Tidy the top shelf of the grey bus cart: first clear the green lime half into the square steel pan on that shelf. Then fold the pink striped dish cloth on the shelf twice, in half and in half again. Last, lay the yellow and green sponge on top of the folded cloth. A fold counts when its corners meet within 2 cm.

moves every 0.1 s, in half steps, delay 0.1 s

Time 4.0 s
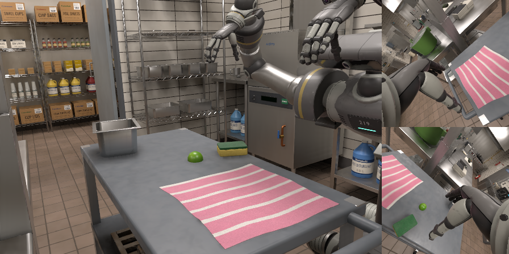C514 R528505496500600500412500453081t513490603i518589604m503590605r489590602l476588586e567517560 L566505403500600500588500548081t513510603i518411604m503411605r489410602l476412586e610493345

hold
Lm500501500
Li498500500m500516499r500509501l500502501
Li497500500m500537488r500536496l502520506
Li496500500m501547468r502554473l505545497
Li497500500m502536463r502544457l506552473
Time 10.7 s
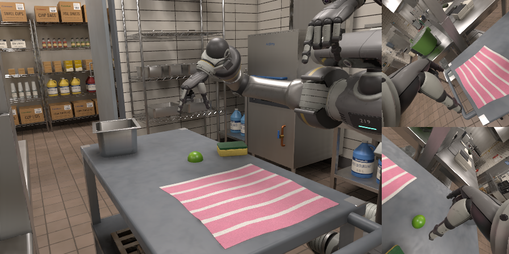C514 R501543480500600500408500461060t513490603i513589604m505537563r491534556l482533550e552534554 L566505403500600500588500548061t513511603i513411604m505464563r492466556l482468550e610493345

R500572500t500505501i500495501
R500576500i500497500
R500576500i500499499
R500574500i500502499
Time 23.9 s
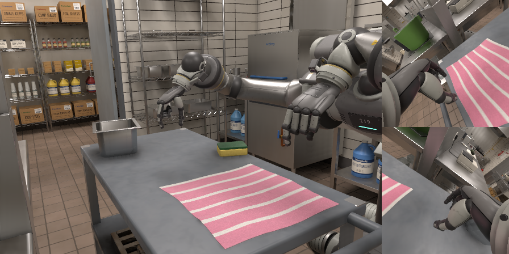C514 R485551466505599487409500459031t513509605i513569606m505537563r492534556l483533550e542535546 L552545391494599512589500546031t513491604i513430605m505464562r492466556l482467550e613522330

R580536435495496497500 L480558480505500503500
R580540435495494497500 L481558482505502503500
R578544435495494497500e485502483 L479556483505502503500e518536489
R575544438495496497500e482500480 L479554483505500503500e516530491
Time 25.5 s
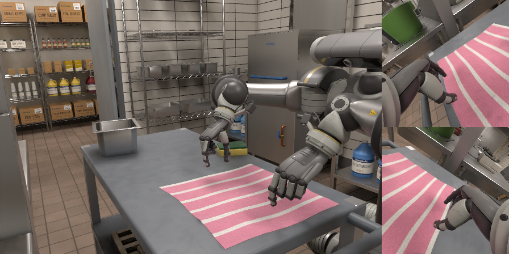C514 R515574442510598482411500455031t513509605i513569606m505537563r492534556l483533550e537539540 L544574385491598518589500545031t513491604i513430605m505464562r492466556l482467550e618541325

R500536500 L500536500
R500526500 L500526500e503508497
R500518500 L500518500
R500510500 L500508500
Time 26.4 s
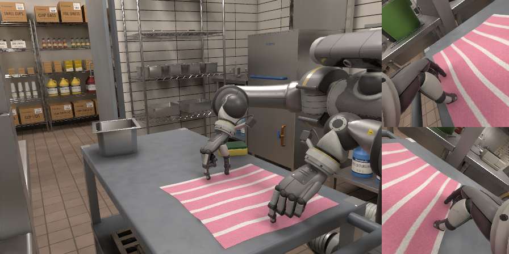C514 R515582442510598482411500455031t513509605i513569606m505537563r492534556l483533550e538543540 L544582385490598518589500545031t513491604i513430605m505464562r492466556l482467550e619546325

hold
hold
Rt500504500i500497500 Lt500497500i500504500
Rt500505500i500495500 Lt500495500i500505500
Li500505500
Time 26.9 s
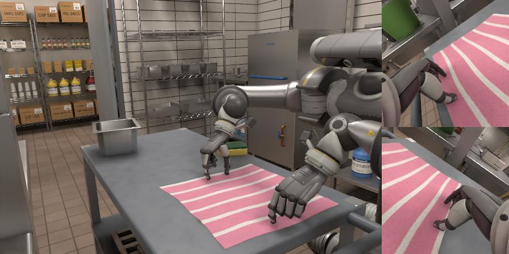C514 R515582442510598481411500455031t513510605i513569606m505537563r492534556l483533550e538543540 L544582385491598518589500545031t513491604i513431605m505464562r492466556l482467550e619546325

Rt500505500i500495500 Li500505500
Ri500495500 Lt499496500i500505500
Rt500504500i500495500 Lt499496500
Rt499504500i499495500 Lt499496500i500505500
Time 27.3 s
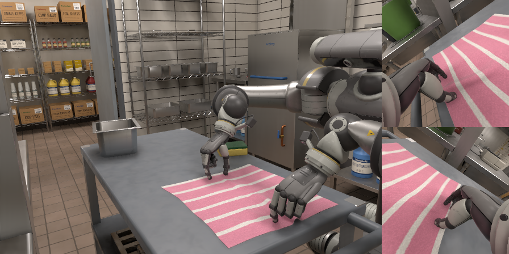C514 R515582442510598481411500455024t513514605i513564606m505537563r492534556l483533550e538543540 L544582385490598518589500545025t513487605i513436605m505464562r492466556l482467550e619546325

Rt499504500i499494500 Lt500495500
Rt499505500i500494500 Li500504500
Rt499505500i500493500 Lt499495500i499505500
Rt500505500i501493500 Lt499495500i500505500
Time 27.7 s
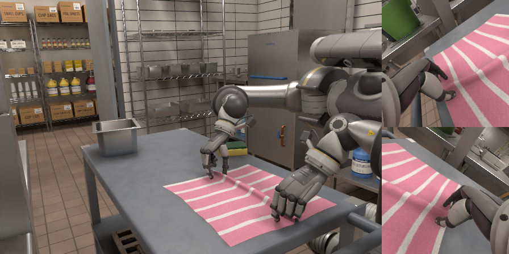C514 R515582442509598481411500455017t513518605i512559606m505537563r492534556l483533550e538543540 L544582385490598518589500545019t513484605i513441605m505464562r492466556l482467550e619546325

Rt500506500i501493500 Lt499495500i500505500
Rt500506500i501493500 Lt499495500i500505500
Rt499505500i500493500 Lt499495500i500505500
Rt499506500i500493500 Lt499494500i500506500
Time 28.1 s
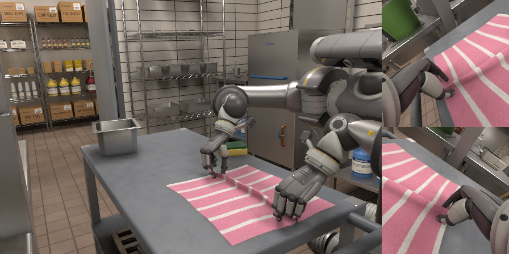C514 R515582442510598481411500455007t513524605i514551606m505537563r492534556l483533550e538543540 L544582385490598518589500545012t513480605i513446606m505464562r492466556l482467550e619546325

Rt499506499i500493499 Lt500494500i501506500
Rt499506499i501493498 Lt500494500i501506500
Rt499506500i501493498 Lt500494500i501506500
Lt499494499i501506499
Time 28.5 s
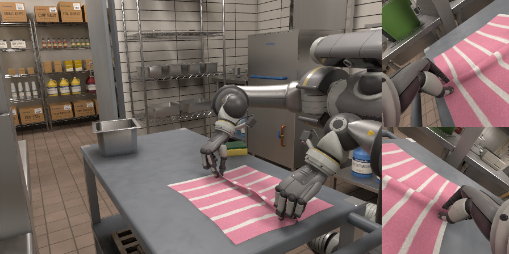C514 R515582442510598482411500455000t513530605i514543605m505537563r492534556l483533550e538543540 L544582385490598518589500545003t513474605i514452606m505464562r492466556l482467550e619546325

Rt500501500 Lt499493499i501506498
Rt500507498i501494498m500500499 Lt499494499i501506498
Rt501513496i502489496m500500498r500500498l500500498 Li500504499
Rt501519493i503484493m500500497 Lt499499499
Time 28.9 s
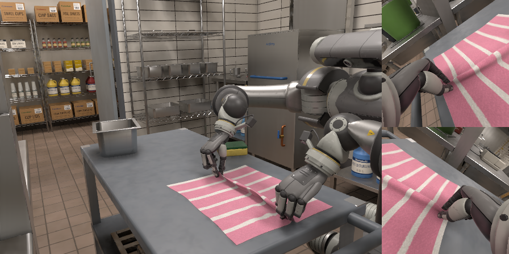C514 R515582442510598481411500455000t513530605i514542605m505537563r492534556l483533550e538543540 L544582385490598518589500545000t514469605i514457605m505464562r492466556l482467550e619546325

Rr500500497l500500498
Ri503484493m500500497l500500498 Lt500494498
Rr500500498 Lt500487496i501509496m500499498r500500498l501500498
Rm500500497r500500498l501500498 Lt501482494i503514494m501500497
Rr500500498 Li503515493r500500497
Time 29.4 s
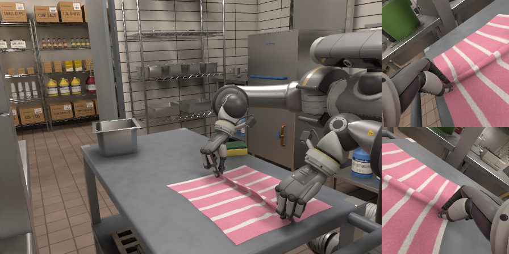C514 R515582442510598482411500455000t513531605i514542605m505537558r492534552l482533547e538543540 L544582385490598518589500545000t513470605i514458605m505464562r492466555l482467550e619546325

Rm500500497r500500498l500500498 Lt501482494m500500497l500500498
Rr500500498l500500498 Lr500500498
Rm500500498r500500498 Lm500500497r500500498l500500498
Rm500500498r500501498l500501498 Lr500500498l501500498
R500498500m500501498 L500496500m500500497r500500498
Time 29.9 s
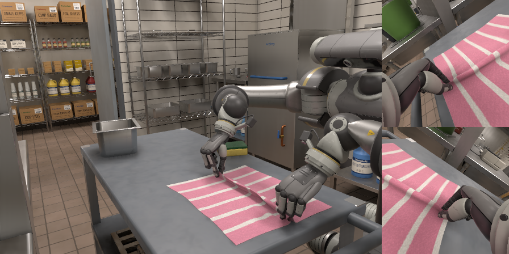C514 R515582442510598481411500455000t513531605i514542605m505537555r492534549l482533544e538543540 L544582385490598518589500545000t513468605i514456606m505463557r492466552l482467547e619546325

R503484503 L502484501r500500498l500499498
R507464504r500501499l500501499 L507464504m500500498r500500498l500500498
R512444507e503476505 L512444507m500499498r500499498l500500498
R515434508e503472505 L515434508l500499499
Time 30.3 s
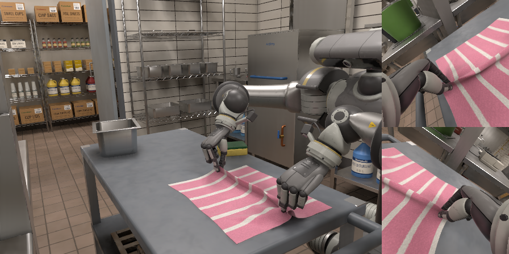C514 R516577442510598481411500455000t513531605i514542605m505538553r492535548l482535543e538542541 L545576386490598518589500545000t513468605i514456606m505463554r492467549l482466544e619544325

R514428507500498500500r499501499e502472501 L515428508r500499499l500499499
R514426507 L514424507r500499499
R514422507 L514422507l500499499
R512426507 L512426507r500499499e497458503
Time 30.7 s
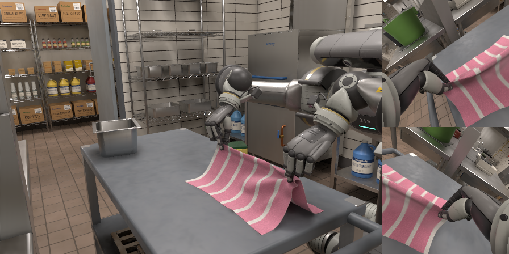C514 R519561444510598481411500454000t513531605i514542605m505538553r491536547l482535543e539536541 L549560387490598518589500545000t513468605i514456606m505462553r492465548l482465543e618536325

R510432506 L510432506e497456505
R509444504 L509444504r499499499
R507460502 L507460504
R503476503 L503476503
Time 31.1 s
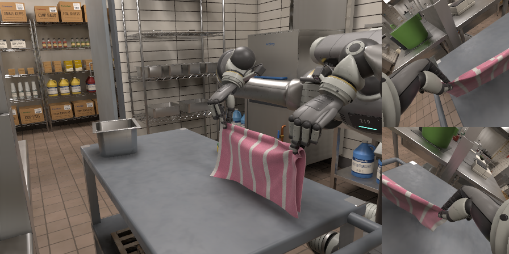C514 R522547445509598481411500454000t513531605i514542605m505538553r491536547l482535543e538531540 L551547388490598518589500545000t513468605i514456606m505462553r491464547l482464542e618527326

R501490502
hold
hold
hold
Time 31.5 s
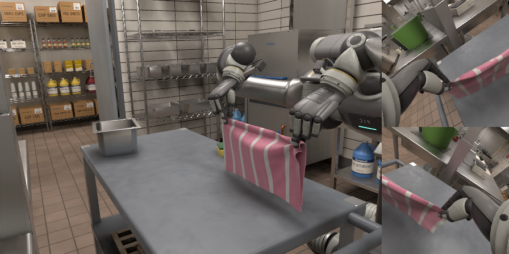C514 R522545445510598482411500454000t513531605i514542605m505538553r491536547l482535543e537530539 L551545389490598518589500545000t513468605i514456606m505462553r491464547l482464542e617526327

L500500500
hold
hold
hold
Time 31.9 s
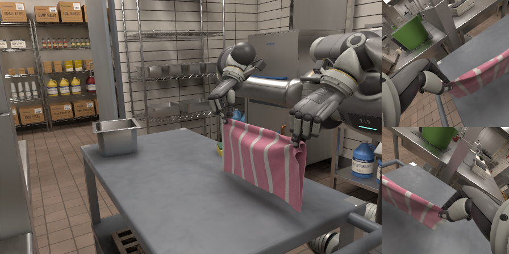C514 R522545445510598482411500454000t513531605i514542605m505538553r491536547l482535543e537530539 L551545389490598518589500545000t513468605i514456606m505462553r491464547l482464542e617526327

hold
hold
hold
hold
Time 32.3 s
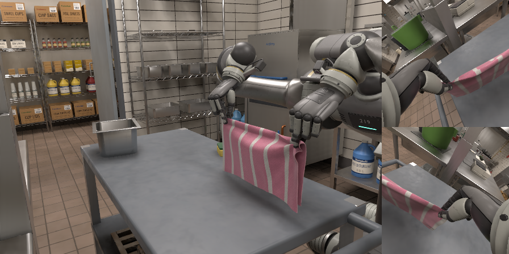C514 R522545445510598482411500454000t513531605i514542605m505538553r491536547l482535543e537530539 L551545389490598518589500545000t513468605i514456606m505462553r491464547l482464542e617526327

hold
hold
hold
hold
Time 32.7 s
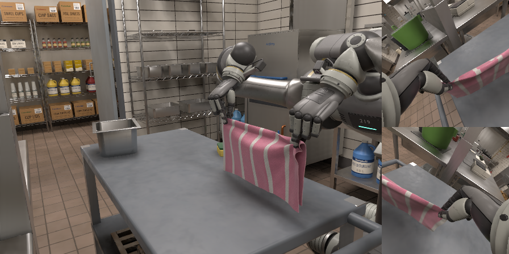C514 R522545445510598482411500454000t513531605i514542605m505538553r491536547l482535543e537530539 L551545389490598518589500545000t513468605i514456606m505462553r491464547l482464542e617526327

hold
hold
hold
hold
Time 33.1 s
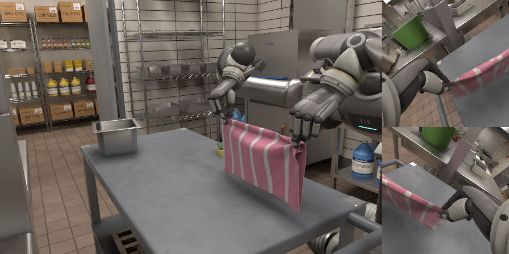C514 R522545445510598482411500454000t513531605i514542605m505538553r491536547l482535543e537531539 L551545389490598518589500545000t513468605i514456606m505462553r491464547l482464542e617526327

R483514490 L483514490
R466528480 L466528480
R449544472 L449544472
R440550471 L442550470
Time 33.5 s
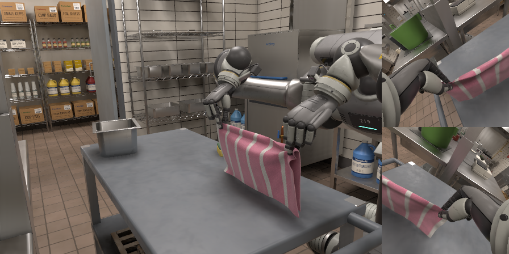C514 R517549443510598482411500454000t513531605i514542605m505538553r491536547l482535543e536532538 L546549386491598518589500545000t513468605i514456606m505462553r491464547l482464542e617528326

R440554469e484514478 L440554469e490530503
R442558468 L440558469e490528503
R442560470 L442560470e488530503
R443562472 L444562470
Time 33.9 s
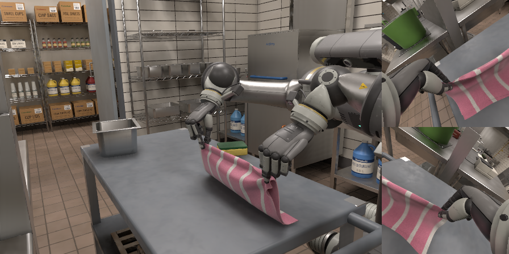C514 R504561436510598482411501454000t513531605i514542605m505538553r491536547l482535543e533535533 L533561379491598518589500545000t513468605i514456606m505462553r491464547l482464542e614535327

R444562470 L444560470
R445560471 L444558470
R447554473 L447554473
R452548476 L454548475
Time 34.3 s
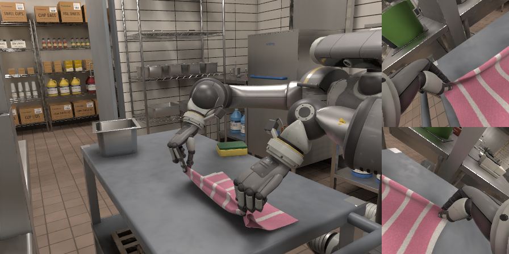C514 R492574430510598482411501454000t513531605i514542605m505538553r491536547l482535543e529541526 L521574373491598518589500545000t513468605i514456606m505462553r491464547l482464542e611542329

R461536479e489510474 L461538479
R471526483e492504479 L471528483
R483512490 L483514490
hold
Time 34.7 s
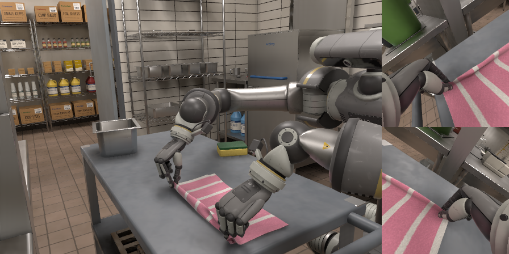C514 R484581426510598482411500454000t513531605i514542605m505538553r491536547l482535543e526543520 L513581369491598518589500545000t513468605i514456606m505462553r491464547l482464542e607546331

hold
R500500500
hold
Lt501484494i503516493
Rt501511495i502492496m500499502r500500501l500500501 Lt501491496i502509496m500500502r500500501l501501502
Rt500498498i499507500m500500505r500498505l501499503 Lt500503499i500495500m500501506r500501503l501503503
Rt500489499i498519501m500499509l501498506 Lt500512500i499486500m500500507r501502507l500501505
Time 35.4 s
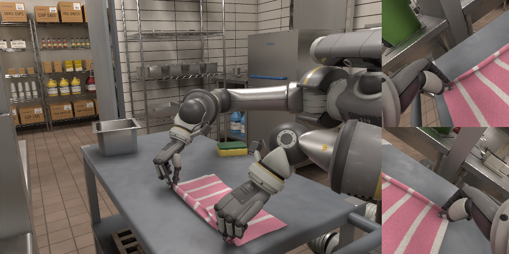C514 R484581426510598482411500454000t513531605i514542605m505538553r491536547l482535543e526544520 L513581369491598518589500545000t513468605i514456606m505462553r491464547l482465543e607547331

R500500500t500487500i498518500r500499507l500499504 Lt499514500i498484500m500500505r500501505l500501506
Rt500489501m500499503 Lm500500504
Rt500495500i500504499m500500501l500500501 Lt499505500i499495500r500500502l501501502
Rm500500501l500500501 Lt500501500
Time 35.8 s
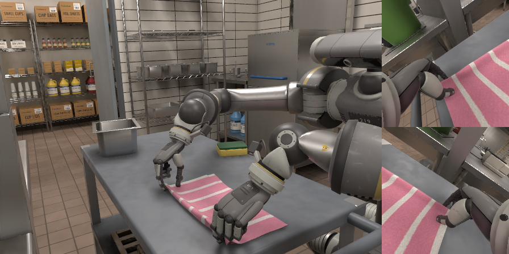C514 R484581426510598482411500454015t513520604i513560605m505537562r491534554l482534548e526544520 L513581369491598518589500545015t513480604i513441605m505463560r491466553l482467549e607547331

Ri500499500l500500501 Lm500500501r500500502l500500501
Rl500500501
Lr500500501
Rl501500501
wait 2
R483486490t500495500i500505500l500499501 L481486493t500503500i500497500
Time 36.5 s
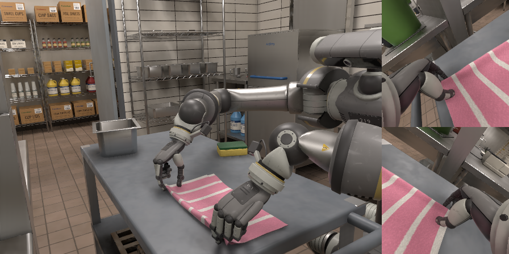C514 R484581426510598482411500454017t513519604i513560605m505536562r491534555l482533550e526544520 L513581369490598518589500545017t513481604i513440606m505463562r492466555l482467550e607547331

R466468482500498500500t500492500i500508500 L466468482500502500500t500507500i500494500
R464450481500488500500t500491500i500509500 L464448481500514500500t500510500i500491500e481470507
R475440486500474500500 L474438486500526500500e487466506
R487442489501468502500 L485442500500534500500e493472504
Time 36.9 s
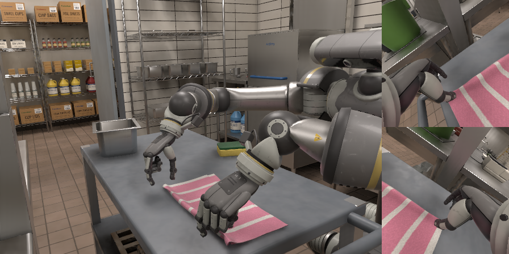C514 R478574422511598482414500448029t513511604i513568605m505536563r491534555l482532550e524542516 L507573366492598519592500539028t512488605i513433606m505463562r492466555l482467550e604543333

R499454488501464502500 L497456511498538501500
R508474485502464501500 L506476521496538499500
R516488481503464503500 L508488531496538499500
R521494480503464505500 L512494538496538499500
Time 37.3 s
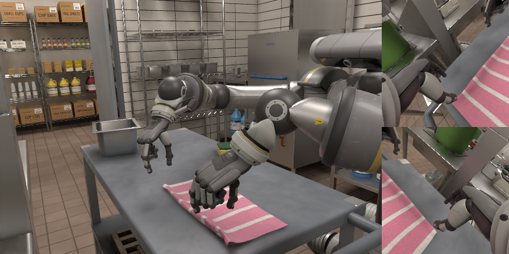C514 R478565420514598487431500428031t513509604i513570605m505536563r491534555l482532550e523539512 L507566369498598518599500512032t512491604i512431606m505463562r492466555l482467550e603539333

R521498480503464505500e496496485 L513498542496538501500
R521504480503464503500 L514502544496538501500
R521504478503464503500 L514504544494538500500
R523502477502466506500 L513502542494536500500
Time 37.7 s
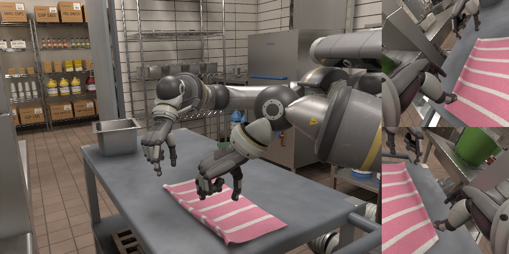C514 R483565415513599493453500412031t513509604i513570605m505536563r491534555l482532550e522539508 L510565378502599515599500484032t512491604i513431606m505463562r492466555l482467550e601540334

R525502479502466506500 L516500543494536502500e491498506
R523502479502464506500 L516502543494538502500e492500508
R523502477502464506500 L513502542494538502500e488504509
R523502477502464506500 L513504542497538503500e486506510
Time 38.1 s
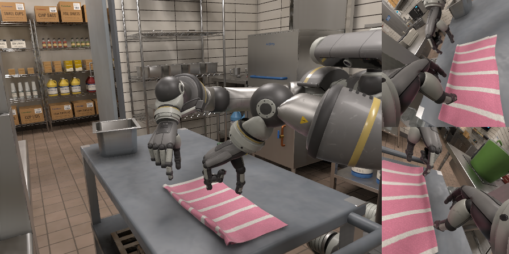C514 R488565411510599497478500402031t513509604i513570605m505536563r491534555l482532550e521540503 L513565387504599509590500457032t512491604i513431606m505463562r492466555l482467550e599541336

R523504479501464504500 L516504543497538503500
R523502479499464504500 L516502543497538503500
R523502479500464506500 L516502543495536503500
R523502477500466506500 L514504544495536503500
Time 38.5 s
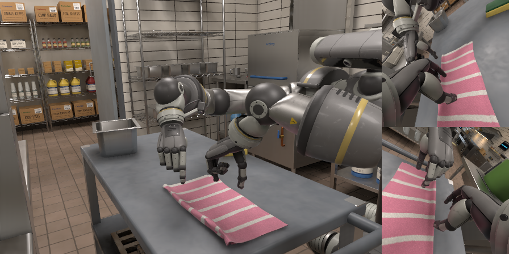C514 R493566406506600500505500400031t513509604i513570605m505536563r491534555l482532550e520541497 L517566396504600505575500433032t512491604i513431606m505463562r492466555l482467550e596542338

R523504477500466506500 L515502541497538503500
R523504479499464504500 L516502543497538503500
R522502482499466504500e499498473 L515502540497536505500
R519500485499472504500e501496479 L511502534499528504500
